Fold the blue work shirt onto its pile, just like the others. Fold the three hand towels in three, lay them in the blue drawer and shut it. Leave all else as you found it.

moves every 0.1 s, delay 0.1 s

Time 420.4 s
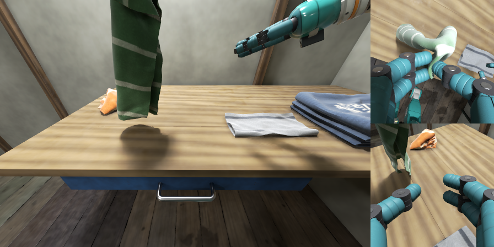C532 R535501336420543543547501588026t500478646i512521647m488521647e615439256 L471452332510595529592480534000t500508643i512492645m488491645e413431275 E500532

L527479501503500499500
L528482502503500499500
L523487502503500499500
L516492502
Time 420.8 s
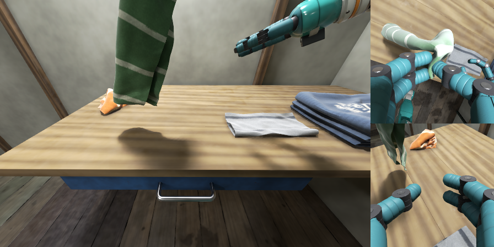C532 R535500336420542543547500588026t500478646i512521647m488521647e616439256 L483442333512594533591477533000t500508643i512492645m488491645e424425276 E500532

L507496501
hold
hold
hold
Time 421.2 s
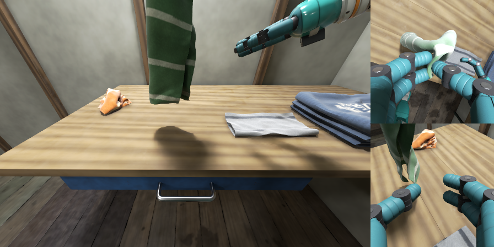C532 R535500336420542543548500588026t500478646i512521647m488521647e616439256 L488440333512593535591476533000t500508643i512492645m488491645e428424275 E500532

hold
E500491
E500467
E500437
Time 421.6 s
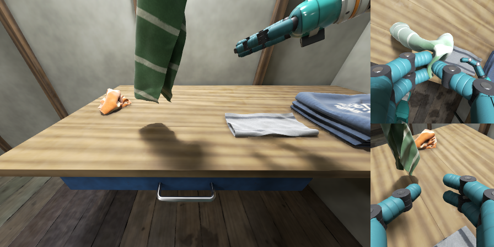C532 R535500336420542543547500588026t500478646i512521647m488521647e616439256 L488440333512593535591476533000t500508643i512492645m488491645e428424275 E500532

E500414
E500412
E500431
hold
